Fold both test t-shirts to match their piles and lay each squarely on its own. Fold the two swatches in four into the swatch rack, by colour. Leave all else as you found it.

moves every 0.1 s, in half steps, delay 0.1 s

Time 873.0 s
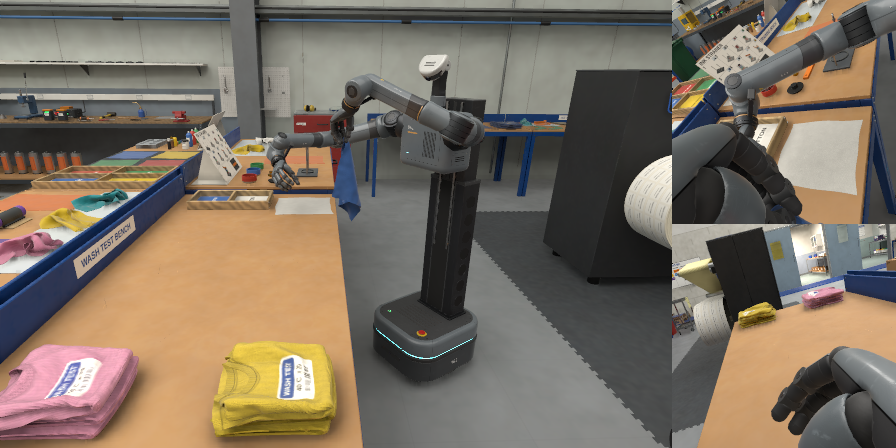C520 R457609674568562460456490411036t517521623i526573625m506573625r485573621e505576768 L512559644512599512568500427000t515453620i524445624m506444624r487449621e600541592

R518504473499492494500
R521506468500490493500t500501500i500499500m500499500r500499500
R525506466500488493500
R528506466499488494500
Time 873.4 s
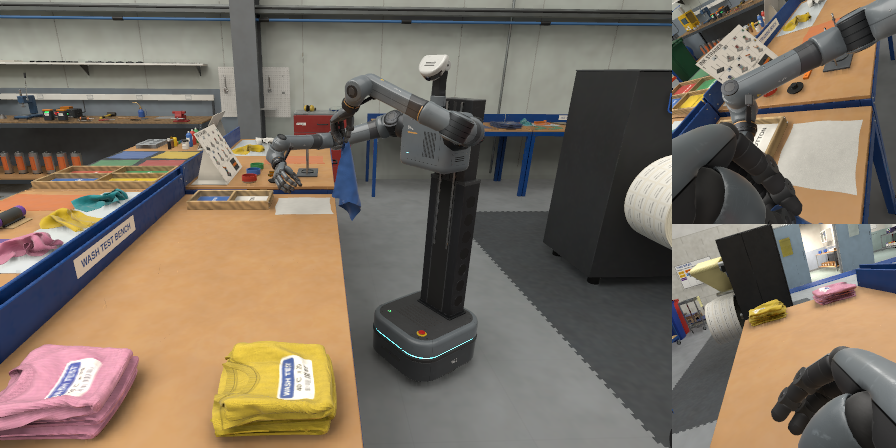C520 R461610669572559464461492408036t517521623i526573625m506573625r485573621e504577763 L512559644512599512568500427000t515453620i524445624m506444624r487449621e600541592

R527506468499488494500
R526506469500488493500r500499500
R527506468500488493500
R527506468502490494500e497498468
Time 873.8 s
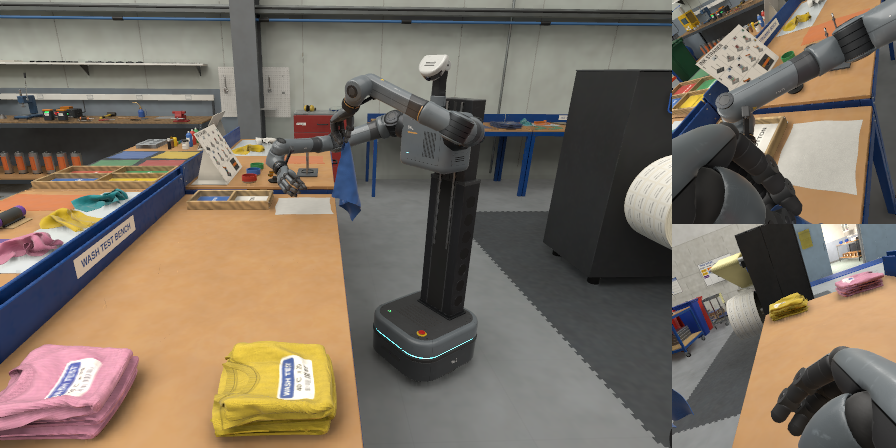C520 R467611662578555471469494405034t517521623i526572625m506572625r485572621e503579755 L512559644512599512568500427000t515453620i524445624m506444624r487449621e600541592

R526506469502490494500t500501500i500499500m500499500e497496468
R528502469501490496500
R532506471502490494500
R532504471504490495500
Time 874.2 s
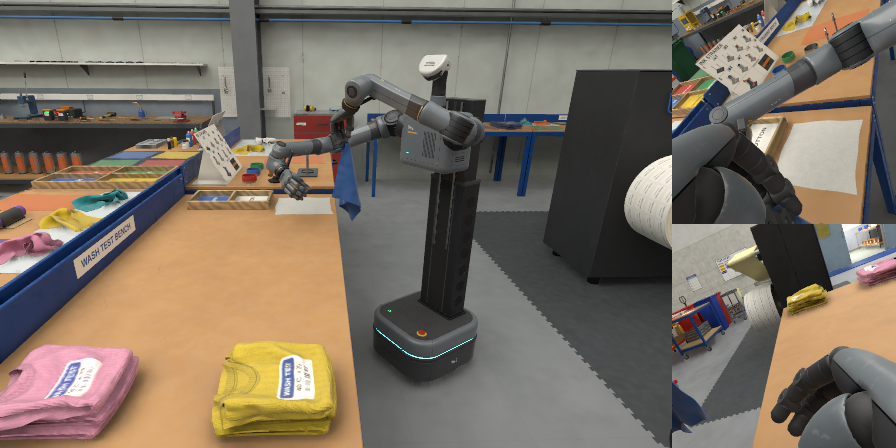C520 R473612655583552478477496403033t517522624i526571625m506571625r485572621e503579748 L512559644512599512568500427000t515453620i524445624m506444624r487449621e600541592

R532504471504492495500
R529504474501492496500
R524504481501492496500
R519502484502494497500
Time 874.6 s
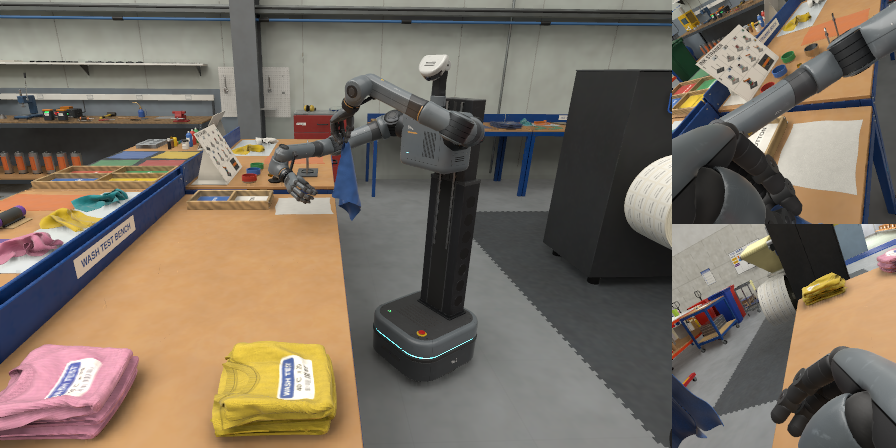C520 R480613649586549485483498401032t517522624i526571625m506571625r485572621e503581743 L512559644512599512568500427000t515453620i524445624m506444624r487449621e600541592

hold
hold
R500500500
hold
R501498498
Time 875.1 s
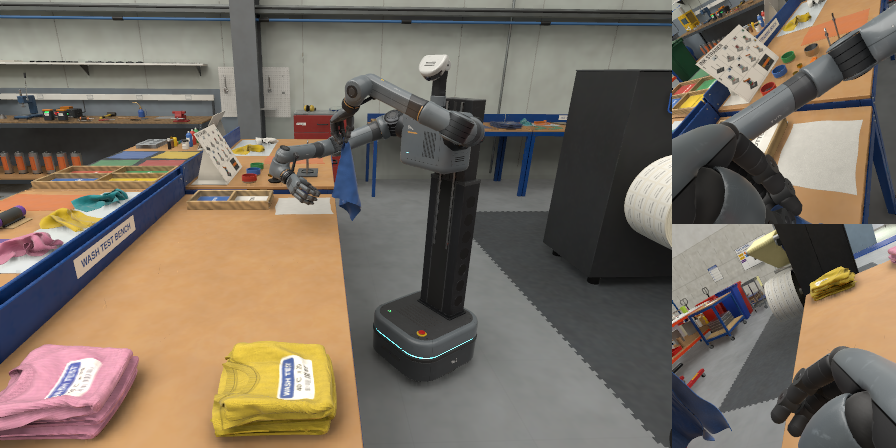C520 R482614647587548487486500401032t517522624i526571625m506571625r485572621e503581741 L512559644512599512568500427000t515453620i524445624m506444624r487449621e600541592

R506494495500500497500
R513488492499500494500
R518482489498498493500
R522478487499498492500
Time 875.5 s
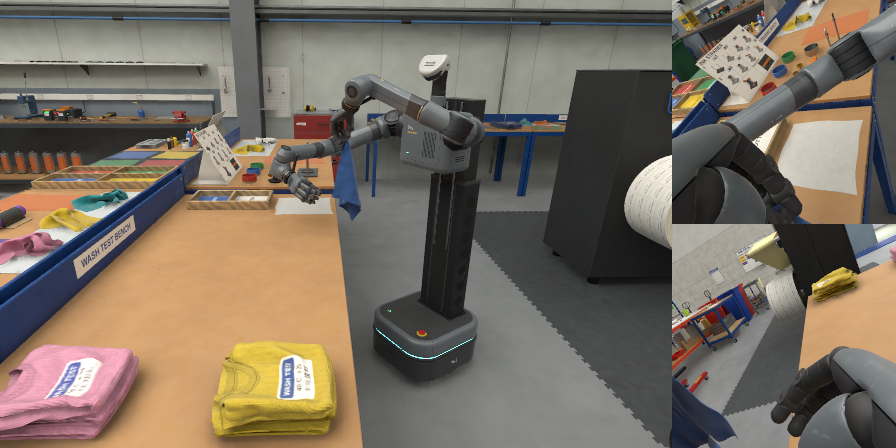C520 R484612646588545487486500401032t517522624i526571625m506571625r485572621e504581741 L512559644512599512568500427000t515453620i524445624m506444624r487449621e600541592

R525478484498498489500
R524482485498500489500
R523488490498500489500
R522492494499500492500
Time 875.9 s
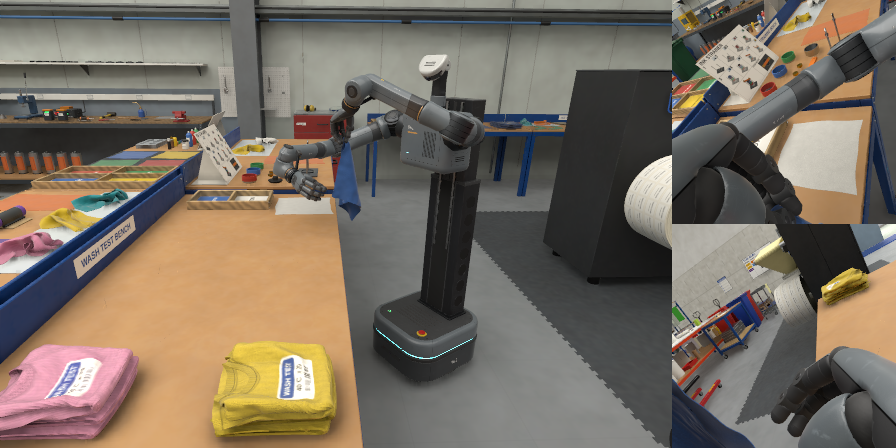C520 R489607643592538488487500401032t517522624i526571625m506571625r485572621e504582740 L512559644512599512568500427000t515453620i524445624m506444624r487449621e600541592

R522496494499500494500e500502507
R521500496
R522502494
R524502495
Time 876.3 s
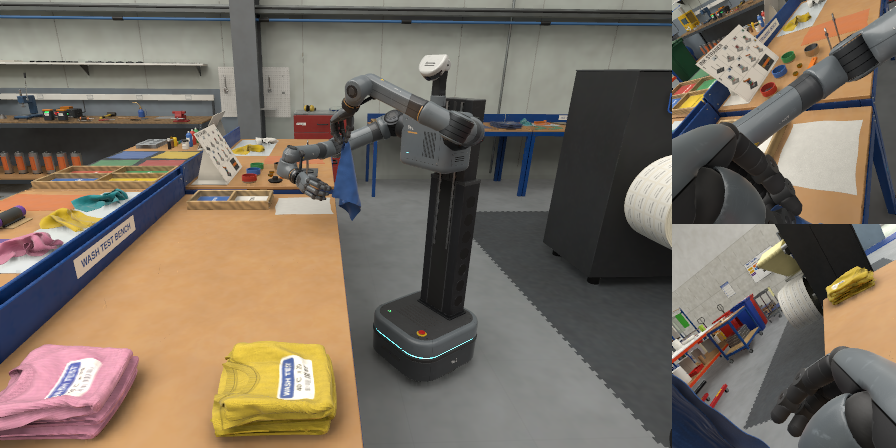C520 R494607642593535488487500401032t517522624i526571625m506571625r485572621e504583742 L512559644512599512568500427000t515453620i524445624m506444624r487449621e600541592

R525502496
R523506500
R521508498
R521508498
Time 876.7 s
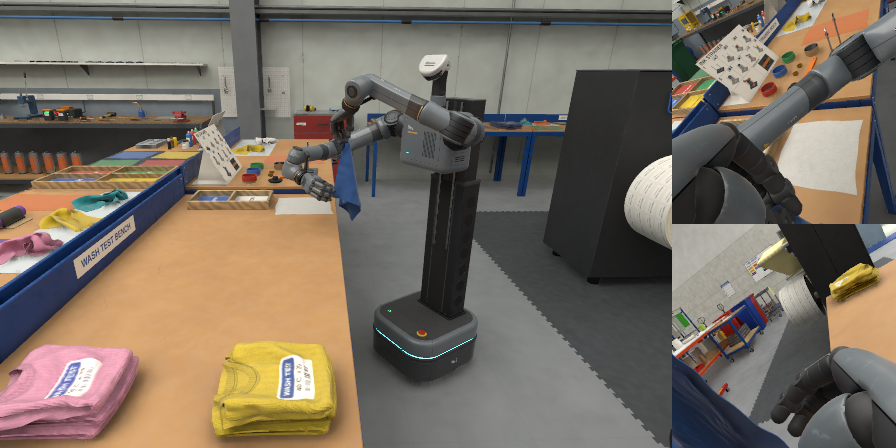C520 R499608641593535488487500401032t517522624i526571625m506571625r485572621e505585745 L512559644512599512568500427000t515453620i524445624m506444624r487449621e600541592

R517510498
R511510498
R508504499
R503502500
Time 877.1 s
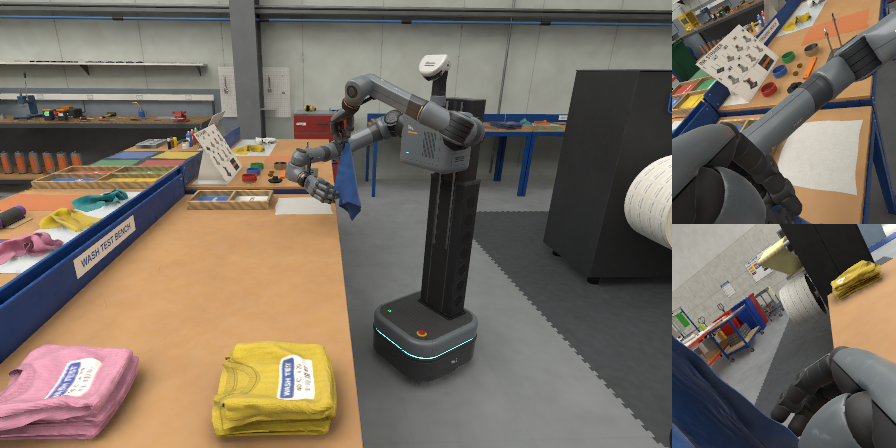C520 R502610641593535488487500401032t517522624i526571625m506571625r485572621e505586746 L512559644512599512568500427000t515453620i524445624m506444624r487449621e600541592

hold
hold
Rt500502500i500497500m500497500r500497500
Rt500503500i500498500m500499500r500495500
Rt501513497i499493498m500496498
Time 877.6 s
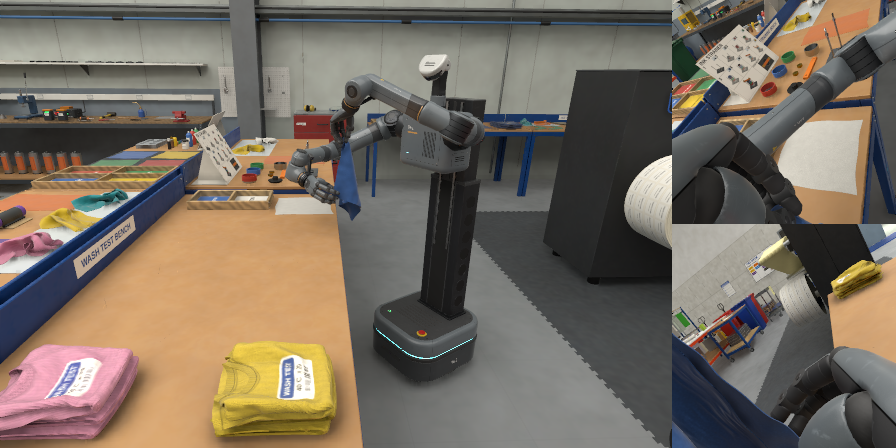C520 R502610640593535488487500401029t517524624i526569625m506569625r485569621e506586746 L512559644512599512568500427000t515453620i524445624m506444624r487449621e600541592

Rt500503500i500498500m500497500r500498500
Rt501508498i500495499m500497499
Rt499496501i500501501m500500501
Rt500502500i500499500m500499500r500496500
Rt501511497i500494498m500496499
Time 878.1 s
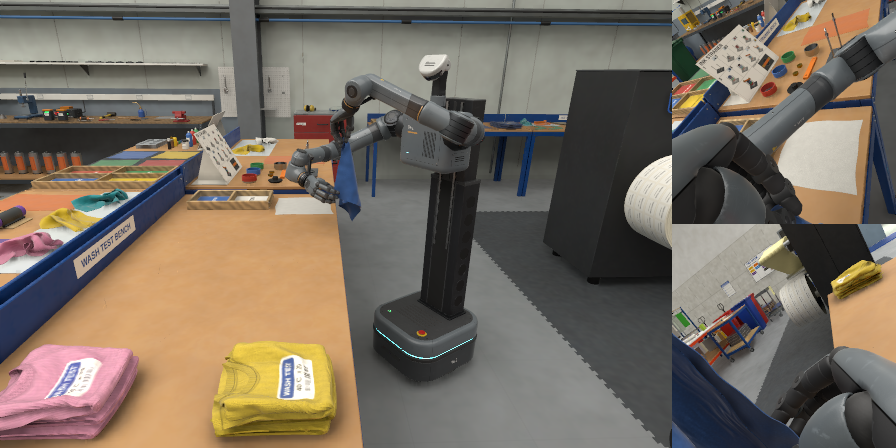C520 R502610640593535488487500401018t517531622i525565624m506566624r486567621e506586746 L512559644512599512568500427000t515453620i524445624m506444624r487449621e600541592

Rt500501501i500497500m500496500
Rt500505499i500497500m500498500
Rt499494502i500503502m500500501
Rt500502500i500499500m500499500
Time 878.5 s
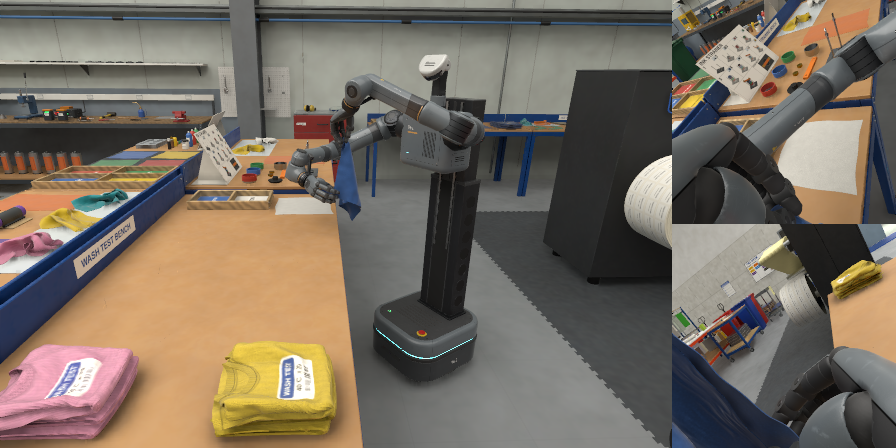C520 R502610640593535488487500401011t517535622i525562624m506563624r486563621e506586746 L512559644512599512568500427000t515453620i524445624m506444624r487449621e600541592

Rt501510497i500494498m500496499r500496500
Rt500501501i500496500m500496500
Rt500504499i500497500m500498500
Rt499494502i500503501m500500501
Rt500501500i500499500m500499500r500497500
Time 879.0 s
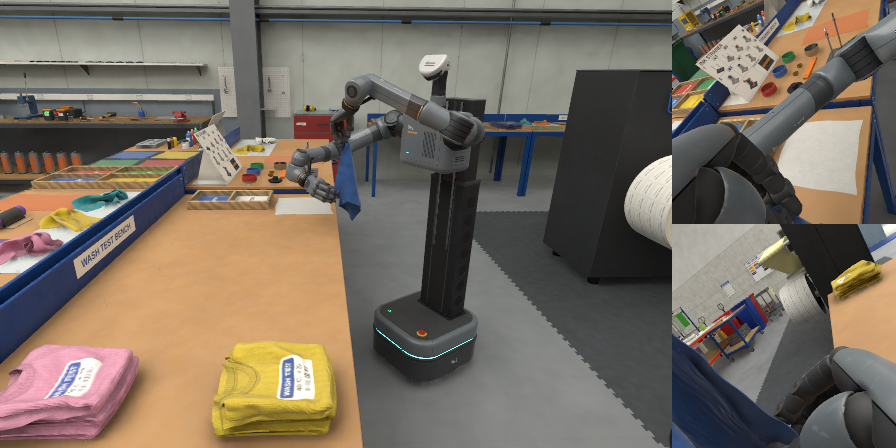C520 R502610640593535488487500401004t517538622i525558624m506560624r486559621e506586746 L512559644512599512568500427000t515453620i524445624m506444624r487449621e600541592

Rt501510497i500494498m500497499r500496500
Rt500501501i500497501m500496500r500496500
Rt499500502i500498501m500496501r500495500
Ri500498501m500496501r500495500
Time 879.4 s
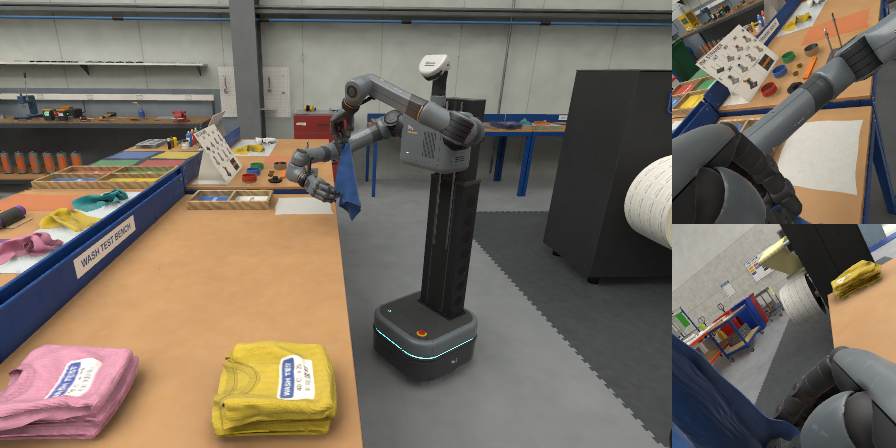C520 R502610640593535488487500401000t517540622i524556624m506557624r487555621e506586746 L512559644512599512568500427000t515453620i524445624m506444624r487449621e600541592

Rt500503500i500495500m500495500r500495500
Rt500505500i499495500m500494500r500495500
Rt500506500i499493499m500494500
Rt501506499m500498499
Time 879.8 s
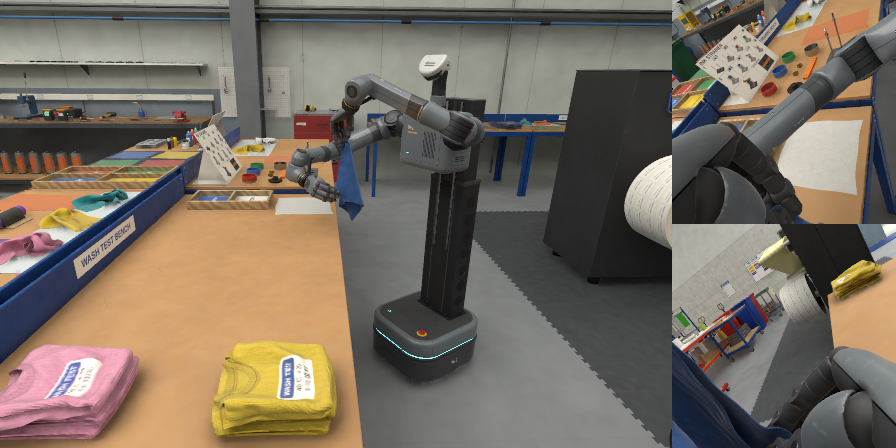C520 R502610640593535488487500401000t516539625i524554626m506553626r487549621e506586746 L512559644512599512568500427000t515453620i524445624m506444624r487449621e600541592

Rt502520493i499487495m500493496
Rt504532485i498480491m500489494
Rt505538481i498476489m500487494
Rm500487494
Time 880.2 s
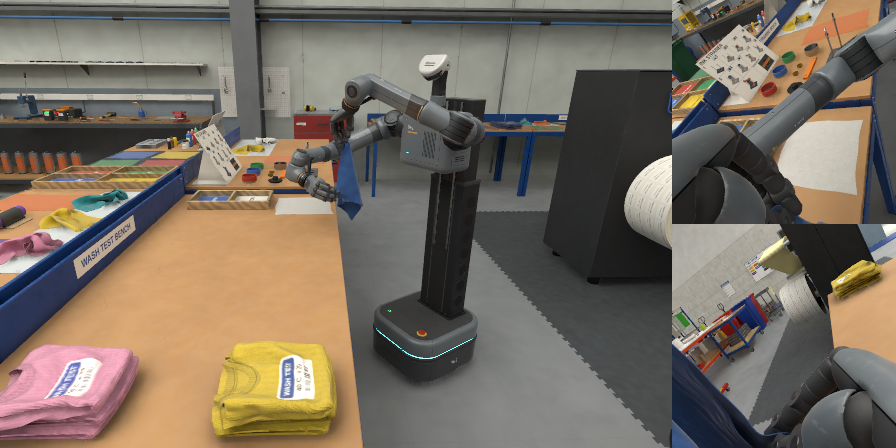C520 R502610641593535488487500401000t517542624i524552625m506551625r487548621e506586746 L512559644512599512568500427000t515453620i524445624m506444624r487449621e600541592

hold
hold
hold
hold
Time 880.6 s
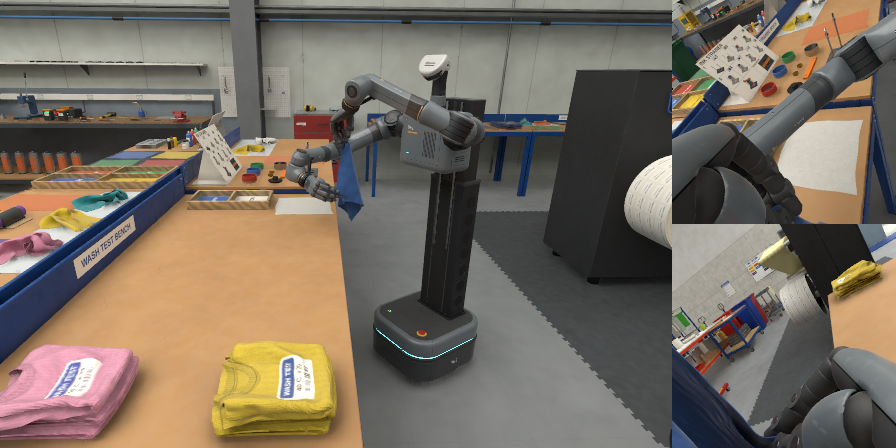C520 R502610640593535488487500401000t516542624i524551625m506550626r487548621e506586746 L512559644512599512568500427000t515453620i524445624m506444624r487449621e600541592

hold
hold
hold
hold
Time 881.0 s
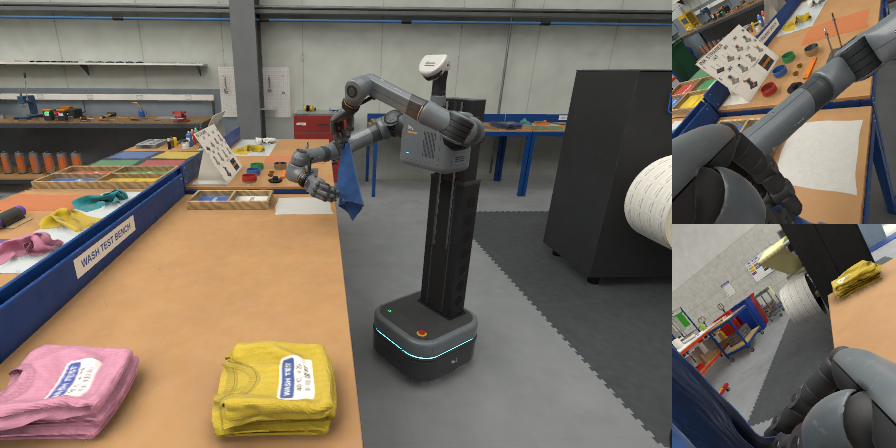C520 R502610640593535488487500401000t516542624i524551625m506550626r487548621e506586746 L512559644512599512568500427000t515453620i524445624m506444624r487449621e600541592

hold
hold
hold
hold
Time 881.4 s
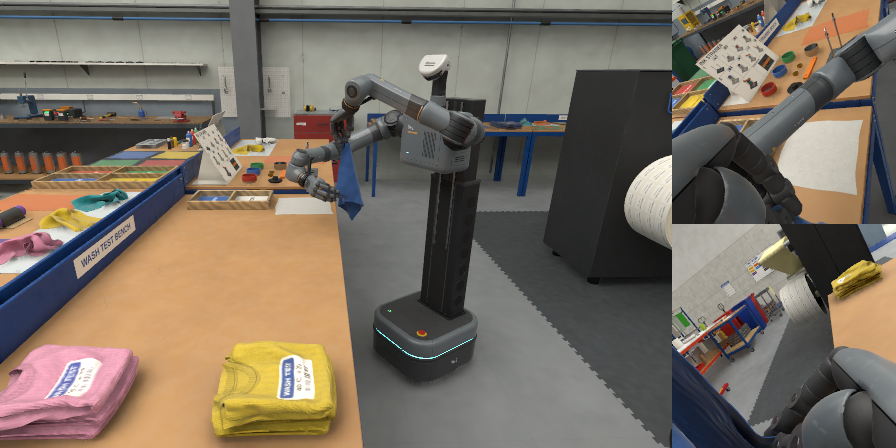C520 R502610640593535488487500401000t516542624i524551625m506550626r487548621e506586746 L512559644512599512568500427000t515453620i524445624m506444624r487449621e600541592

hold
hold
R490496500501498506500 L502500501500502500500
R480492500502498511500 L500502503500506500500
R468486499501500518500m500488493 L499506502500508500500
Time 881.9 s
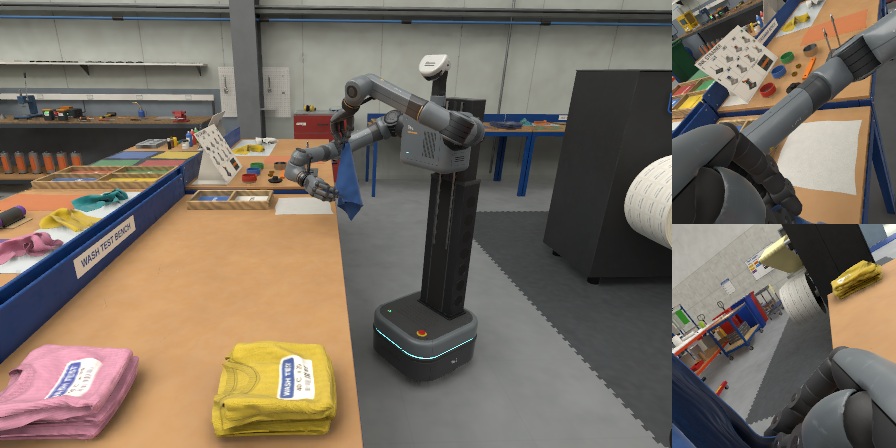C520 R501609641592538489488499401000t516542624i524551625m506550626r487548621e505586746 L512559644513599512567500426000t515453620i524445624m506444624r487449621e600541592

R458484496502500524500 L498508503500508500500
R452480497504498525500 L499508504500510500500
R454480498504498525500 L499508504500510500500
R456478499502498527500e488460486 L499508504500510500500
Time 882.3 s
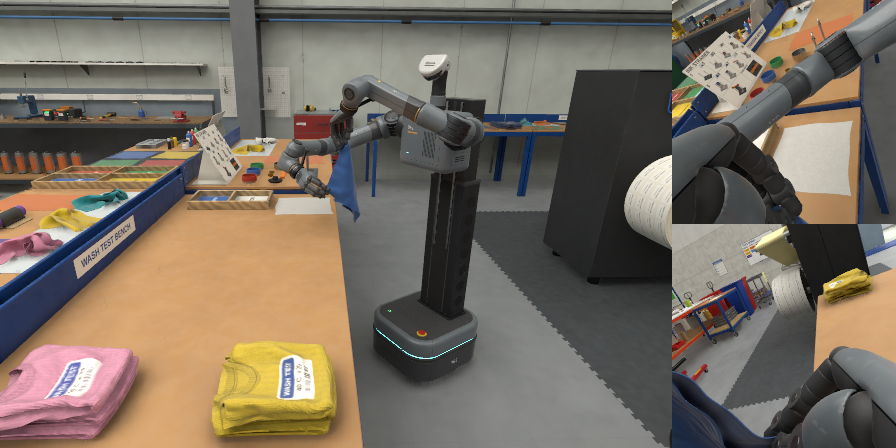C520 R491606640584553490489499401000t516542624i524551625m506550625r487548621e503580743 L512560645513599511562500422000t515453620i524445624m506444624r487449621e598542593

R458478499502498527500 L499508504502510501500
R459476502504500528500 L499508504502510501500m500510496
R459474504504498528500 L499510504500510503500
R460468507502498527500 L499512504500510503500
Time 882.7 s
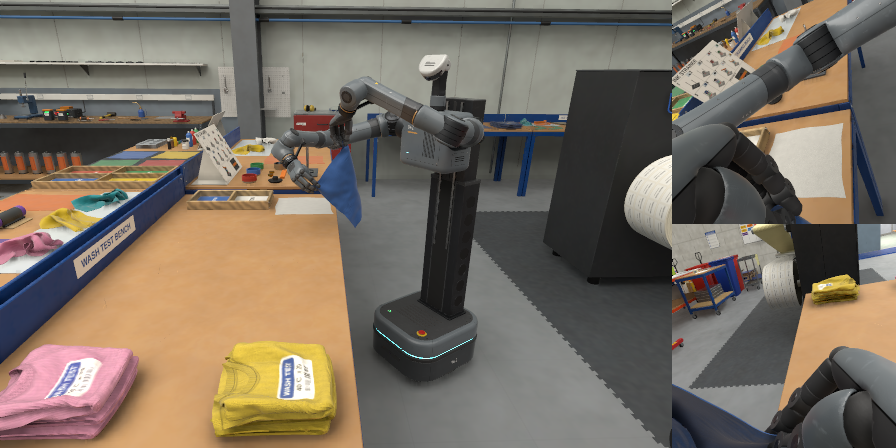C520 R482602640572569492490499401000t516543624i524551625m506550625r487548621e501572740 L511562646513599510556501417000t515453620i524445624m506444624r487449621e596544594

R461466508502498527500 L498512506502510501500
R463466510502498527500 L498512506502510501500
R463466512502498527500 L496512505500510503500
R466464512502498527500 L496512505500510503500
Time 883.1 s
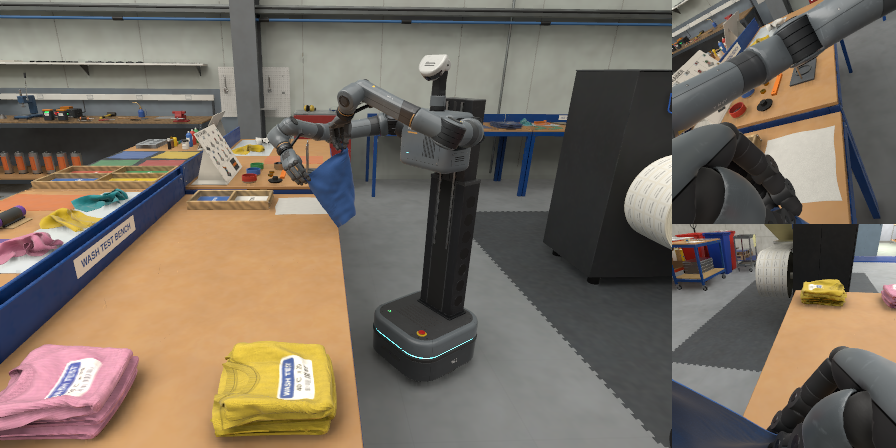C520 R473595642557582495492499400000t515543624i524551625m506551626r487548621e500566739 L511565647513599510550503413000t515453620i524445624m506443624r487449621e595546594

R470462510502498527500 L497512508502510501500
R473464510501500528500 L498510506502510501500
R474464511501500528500 L498510506500510503500
R479464512501500528500 L497510508499510502500
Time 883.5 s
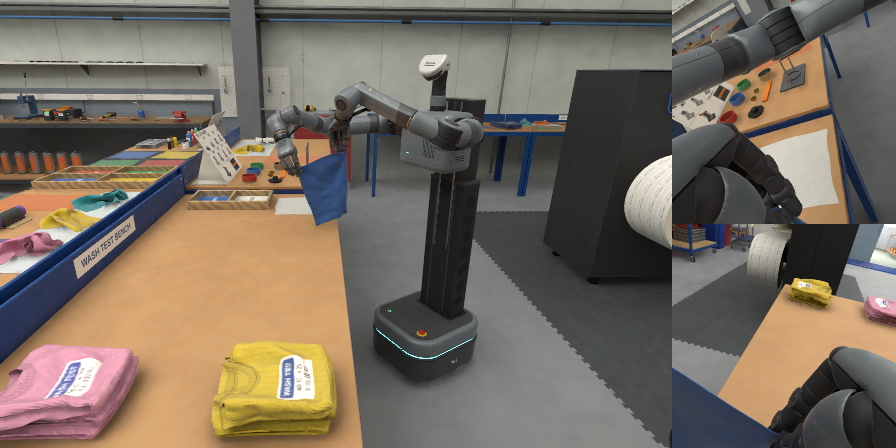C520 R466588645539592496493499400000t514544623i524552625m506551626r487548621e499560740 L510568648512599510543504410000t514453620i524446624m506443624r487449621e593547595

R482462511500500527500 L497512508500508500500
R483464512500500527500e498474523 L500510507502508501500
R484462511501500528500 L500510507500508503500
R486462512501502528500 L498510509500508503500
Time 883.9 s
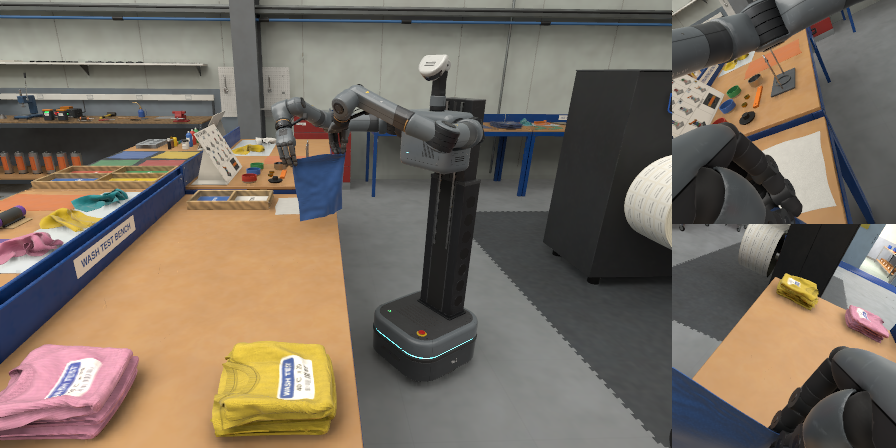C520 R461580647519598496493497400000t515544623i524551625m506551626r487548621e498555745 L509570650512599510537505407000t514453620i524446624m506443624r487449621e591549596

R486464512500502527500 L497510508500508500500
R488470509499500522500 L498508506500508500500
R492478507499500514500 L501506506500506500500
R494490505500500507500
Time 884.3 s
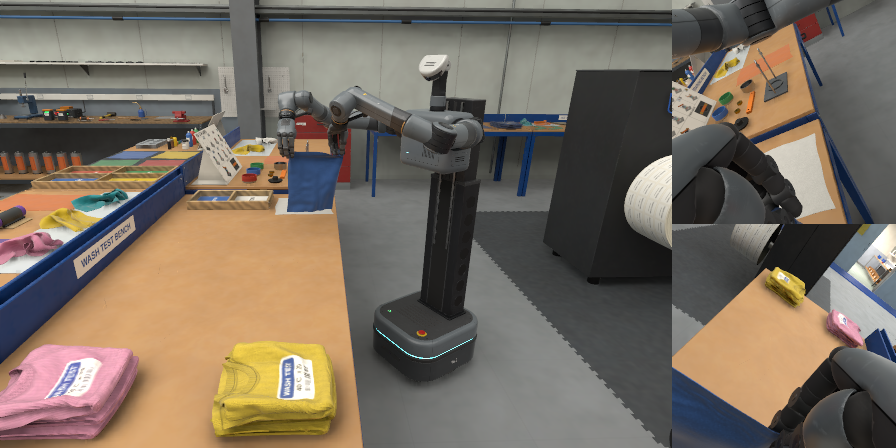C520 R458573649501600496494496400000t515545623i524552625m506552626r487548621e498551750 L508572651511599509531505405000t514453620i524446624m506443624r487449621e589550598

R496496502500500503500t507532483 L504502501
hold
hold
hold
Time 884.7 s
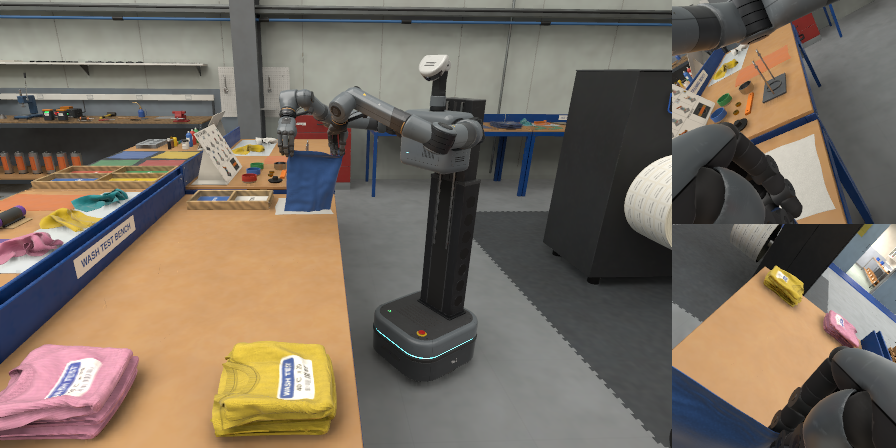C520 R458572649499600496494496400000t514545623i524552625m506552626r487548621e498550750 L508572651511599509531506405000t514453620i524446624m506443624r487449621e588551598

hold
hold
hold
hold
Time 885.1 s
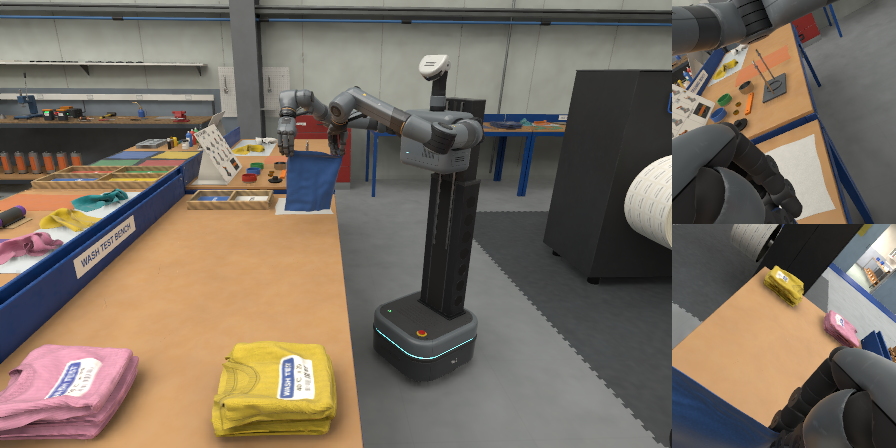C520 R458572649499600496494496400000t514545623i524552625m506552626r487548621e498550750 L508572652511599509531506405000t514453620i524446624m506443624r487449621e588551598

hold
hold
hold
hold
